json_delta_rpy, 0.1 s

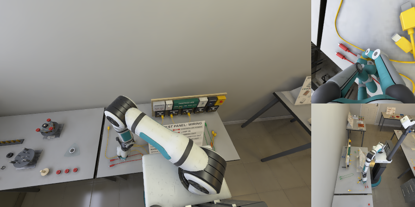R 299 412 820, -10 39 -91, -40 -86 -33, 20, tips 0 32 88, 12 -7 145, -2 -9 125, -11 8 145, 17 5 104. Base. Camera 15 179 1848, 59 -9 -80, -14 -99 0

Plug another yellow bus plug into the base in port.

{}
